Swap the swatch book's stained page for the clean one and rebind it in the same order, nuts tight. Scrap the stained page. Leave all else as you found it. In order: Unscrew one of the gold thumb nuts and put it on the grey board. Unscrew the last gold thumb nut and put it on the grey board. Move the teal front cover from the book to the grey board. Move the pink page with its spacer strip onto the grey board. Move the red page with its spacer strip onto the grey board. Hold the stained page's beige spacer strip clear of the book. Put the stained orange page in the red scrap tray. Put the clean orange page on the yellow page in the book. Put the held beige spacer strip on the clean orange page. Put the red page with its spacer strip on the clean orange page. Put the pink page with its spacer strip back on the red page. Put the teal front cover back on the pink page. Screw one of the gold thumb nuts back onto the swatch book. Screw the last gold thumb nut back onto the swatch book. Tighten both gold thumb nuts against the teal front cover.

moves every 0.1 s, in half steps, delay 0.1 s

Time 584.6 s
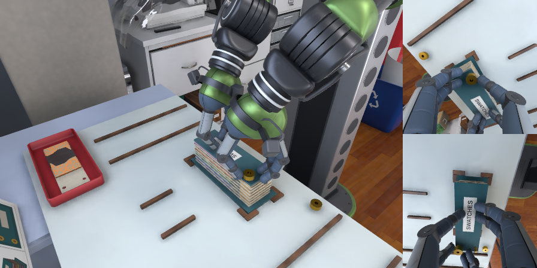C537 R510585365500600500569500572016t500483644i512516646m488516646e534495457 L522585341500600500400500491027t500523645i512478647m488479646e599501397

L497498503499466501500
hold
hold
hold
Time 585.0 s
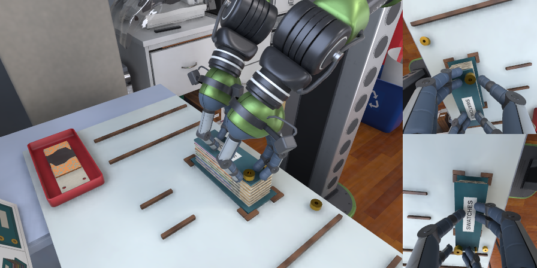C537 R510585365500600500569500572016t500483644i512516646m488516646e534495457 L522585341500600500405500469027t500523645i512478647m488479646e602501399

Lt500497500i500505499m500504500
Lt500496500i500506499
Lt500496500m500505500
Lt500496500i500505500m500505500
Lt500501500i500504500m500505500
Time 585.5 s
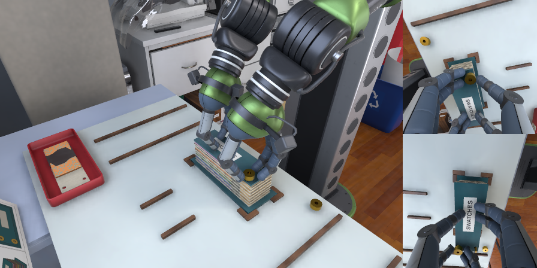C537 R510585365500600500569500572016t500483644i512516646m488516646e534495457 L522585341500600500405500469019t500519645i512483646m488483646e602501399

Lt500501500i500504500m500505500
Li500504500m500505500
Li500504500m500505500
Li500504500m500501500
Li500505500
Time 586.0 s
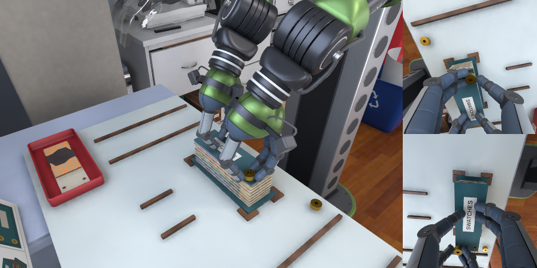C537 R510585365500600500569501572016t500483644i512516646m488516646e534495457 L522585341500600500405500469014t500520645i512489647m488489647e602501399

Li500500499m500501499
Lt500495498i500502498m500506498
L501500501500506500500t500490497i500506497m500509497
L501500501500530500500t500489496i500508497m500510496
L501498501500560500500t500492497i500506498m500507497
L501498501500582500500i500504499
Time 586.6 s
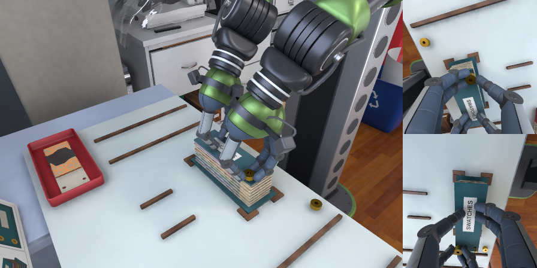C537 R510585365500600500569500572016t500483644i512516646m488516646e534495457 L522585341500600500403500474010t500518645i512491645m488490646e601501399

L499498501499590501500m500506498
L499498501501590501500t500491497i500505498m500507497
L499498501501590501500t500493498i500504498m500506498
L500498503501590501500i500505498
